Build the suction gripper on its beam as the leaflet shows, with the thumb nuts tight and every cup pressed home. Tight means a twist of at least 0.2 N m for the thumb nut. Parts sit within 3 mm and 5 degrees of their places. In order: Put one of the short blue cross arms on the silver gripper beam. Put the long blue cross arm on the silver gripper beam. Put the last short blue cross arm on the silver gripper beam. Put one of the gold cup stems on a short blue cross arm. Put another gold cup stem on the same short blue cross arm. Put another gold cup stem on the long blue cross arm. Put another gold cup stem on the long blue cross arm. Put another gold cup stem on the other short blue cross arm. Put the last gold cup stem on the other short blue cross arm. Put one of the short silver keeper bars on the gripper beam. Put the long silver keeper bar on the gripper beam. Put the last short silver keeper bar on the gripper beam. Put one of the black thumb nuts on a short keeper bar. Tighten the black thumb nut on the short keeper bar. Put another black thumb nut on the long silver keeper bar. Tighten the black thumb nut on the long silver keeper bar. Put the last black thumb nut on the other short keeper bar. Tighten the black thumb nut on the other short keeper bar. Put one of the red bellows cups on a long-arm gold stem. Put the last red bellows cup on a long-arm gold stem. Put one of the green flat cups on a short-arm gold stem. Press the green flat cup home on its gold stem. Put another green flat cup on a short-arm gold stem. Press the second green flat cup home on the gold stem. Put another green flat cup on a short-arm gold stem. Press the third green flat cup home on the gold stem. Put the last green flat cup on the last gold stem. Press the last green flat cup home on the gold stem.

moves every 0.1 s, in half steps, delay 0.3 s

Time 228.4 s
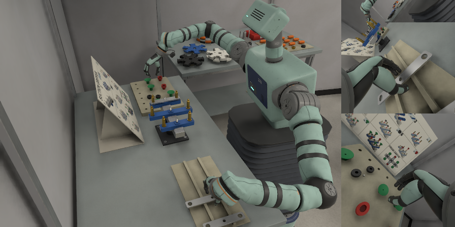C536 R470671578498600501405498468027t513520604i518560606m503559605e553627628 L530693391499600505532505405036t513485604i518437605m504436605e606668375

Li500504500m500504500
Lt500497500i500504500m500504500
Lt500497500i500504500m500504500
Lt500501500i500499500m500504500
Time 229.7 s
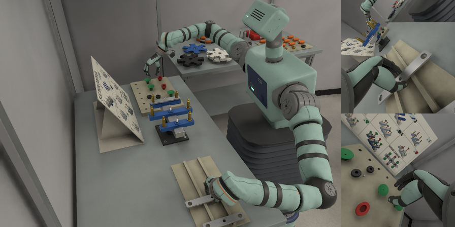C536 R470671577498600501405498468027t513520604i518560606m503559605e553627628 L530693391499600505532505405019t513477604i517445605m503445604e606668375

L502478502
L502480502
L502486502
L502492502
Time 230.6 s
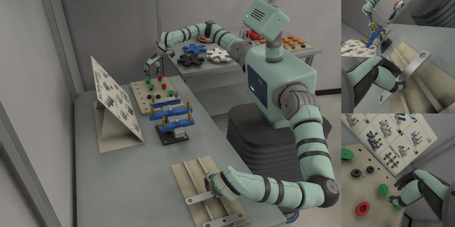C536 R470671578498600501405498468027t513520604i518560606m503559605e553627628 L530688391499600504532505405019t513477604i517445605m503445605e606664374

L502464502
L498452506
L494444514
L489440532500502500500
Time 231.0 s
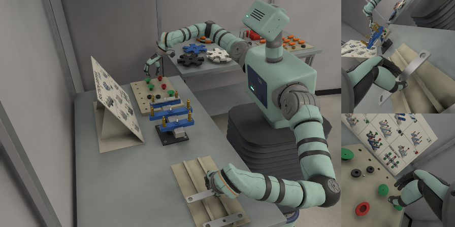C536 R470671577498600501405498468027t513520604i518560606m503559605e553627628 L531685391499600504532505405019t513477604i517445605m503445605e606662373

L483440550e466478499
L480442563500502502500
L476444569
L476446571502502502500
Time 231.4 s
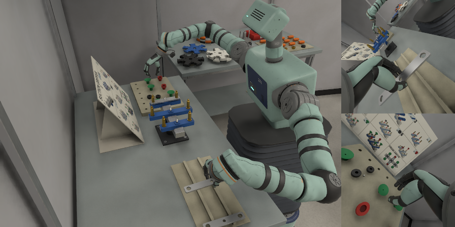C536 R470671577498600501405498468027t513520604i518560606m503559605e553627628 L529674395499600504531504405019t513477604i517445605m503445605e603655371

L478448573502502504500
L476446573502502504500t500487496
L476444573
L476448573502502502500e433488524
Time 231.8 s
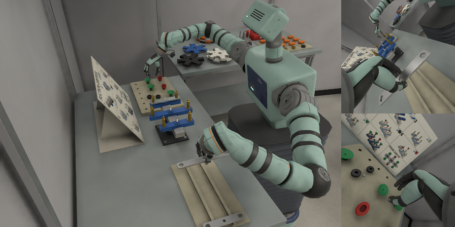C536 R470671578498600501405498468027t513520604i518560606m503559605e553627628 L523661412498600504529504405019t513477604i517445605m503445605e591649372

L474454575
L472462579502502504500
L472468581
L472478583
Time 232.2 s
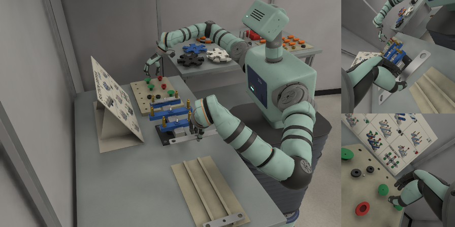C536 R470671578498600501405498468027t513520604i518560606m503559605e553627628 L518651426497600504528505404019t512477604i517445605m503445605e581645375

L472486585
L470494585
L468498585e437508558
L470498583
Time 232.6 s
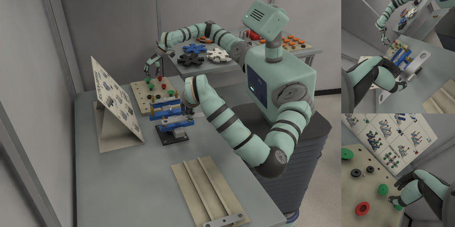C536 R470671578498600501405498468027t513520604i518560606m503559605e553627628 L510644446497600504527505404019t512477604i517446605m503445605e563641385

L470498583
L472500579
L474500571
L478504559
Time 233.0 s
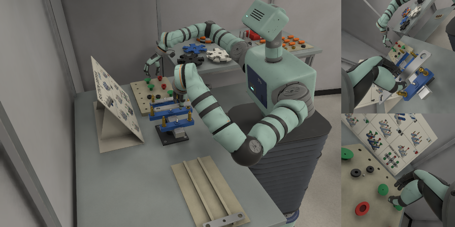C536 R470671578498600501405498468027t513520604i518560606m503559605e553627628 L503644464497600504527505404019t512477604i517446605m503445605e550641398

L483510544
L491518528
L496520514
L500520504
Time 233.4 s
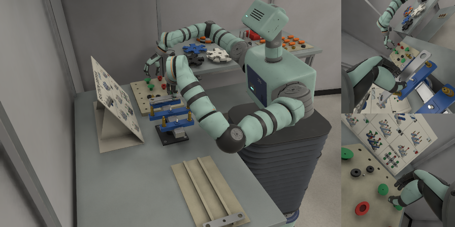C536 R470671578498600501405498468027t513520604i518560606m503559605e553627628 L497645478497600505527505404019t512477604i517446605m503445605e544640406

L502518498e500524506
L502514498
L502510498
L502506498
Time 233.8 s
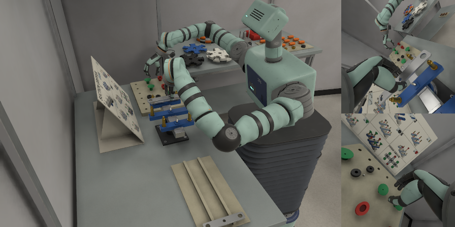C536 R470671578498600501405498468027t513520604i518560606m503559605e553627628 L496650482496600505527506404019t512477604i517446605m503445605e543645410

hold
hold
hold
hold
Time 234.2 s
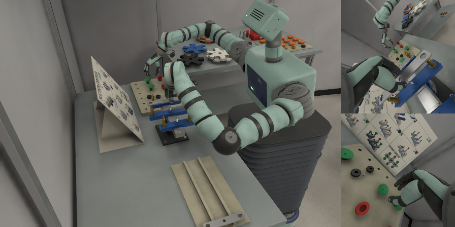C536 R470671578498600501405498468027t513520604i518560606m503559605e553627628 L495652482496600505527506404019t512477604i517446605m503445605e543646410

hold
Lt502487497m500506498
hold
L504496496
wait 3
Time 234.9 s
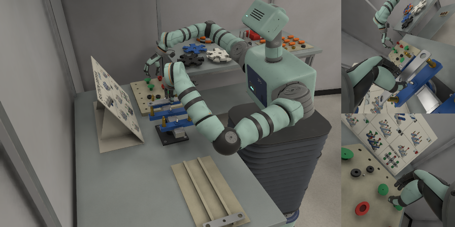C536 R470671578498600501405498468027t513520604i518560606m503559605e553627628 L496653482496600505527506404019t513478604i517446605m503446605e543647409

L504498502498500500500
L504500504496500500500
L504504502496500500500
L504506500
L504506500
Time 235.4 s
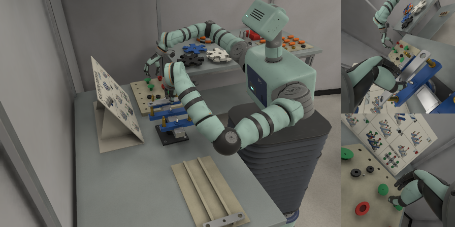C536 R470671578498600501405498468027t513520604i518560606m503559605e553627628 L496653482496600504527505404019t513478604i517446605m503446605e543646410

L504506500t501486496i501508498
L502506498
L502502498
hold
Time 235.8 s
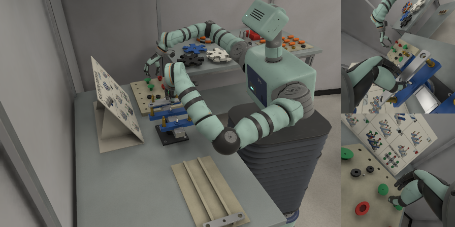C536 R470671578498600501405498468027t513520604i518560606m503559605e553627628 L496655483496600503527504404019t513478604i517446605m503446605e543647410

hold
L502498498
hold
hold
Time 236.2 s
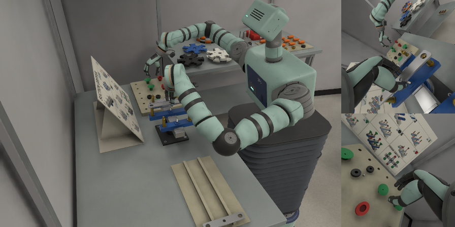C536 R470671578498600501405498468027t513520604i518560606m503559605e553627628 L496656483496600503527504404019t513478604i518446605m503446605e543648410

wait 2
L504498498500498500500
L504502498502496500500
L504504498
L502506498
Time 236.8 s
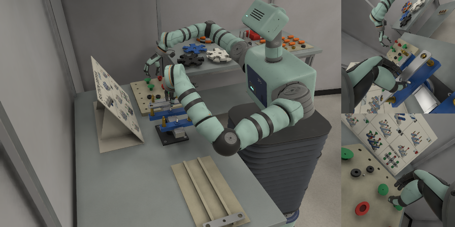C536 R470671578498600501405498468027t513520604i518560606m503559605e553627628 L496656483496600503527504404019t513478604i518446605m503446605e543648410

L502506498
L502506498
L504506498
L504504498
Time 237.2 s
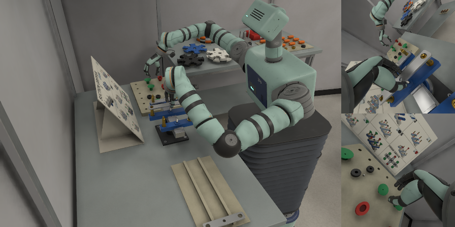C536 R470671578498600501405498468027t513520604i518560606m503559605e553627628 L496658483496600503529504404019t513478604i518446605m503446605e544649409

hold
hold
hold
hold
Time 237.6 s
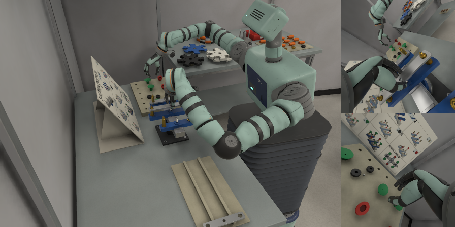C536 R470671578498600501405498468027t513520604i518560606m503559605e553627628 L496659483496600503529504404019t513478604i518446605m503446605e544651409

L502498498
L502500498500498500500
L502504500
L502506500502500500500
L504508498
L504510496
L502510498
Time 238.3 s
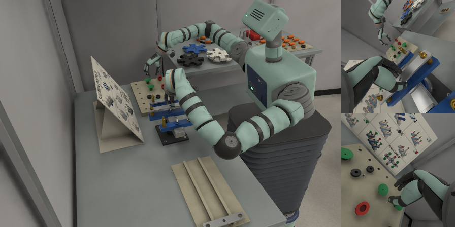C536 R470671578498600501405498468027t513520604i518560606m503559605e553627628 L496661483496600503530504405019t513478604i518446605m503446605e544652409

L502506500
L504504498
L504502498
hold
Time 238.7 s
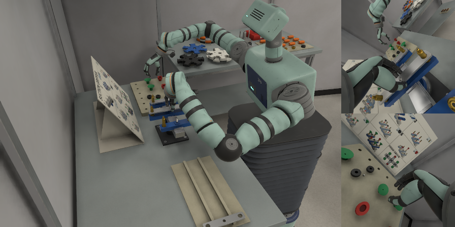C536 R470671578498600501405498468027t513520604i518560606m503559605e553627628 L496663483496600504529505405019t513478604i518446605m503446605e545653409

hold
hold
Lt501493498i499504499m500503499
Lt500501500i500501500m500501500
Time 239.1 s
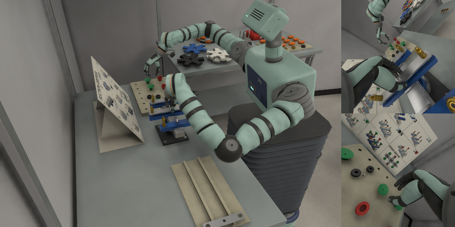C536 R470671578498600501405498468027t513520604i518560606m503559605e553627628 L496664483496600504530505405019t513478604i518446605m503446605e545654409

Li500499500m500499500
Lt500501500i500498500m500498500
Lt500501500i500497500m500497500
Lt500502500i500497500m500497500
Lt500506500i500493500m500493500
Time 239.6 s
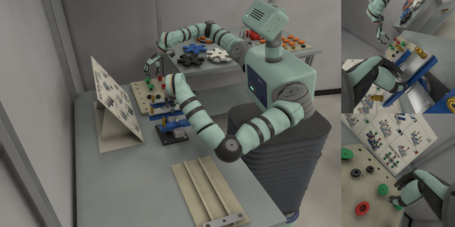C536 R470671578498600501405498468027t513520604i518560606m503559605e553627628 L496664483496600504529505405022t513480605i518445605m503445605e545654409

L502498498t500505500
Lt500503500
hold
hold
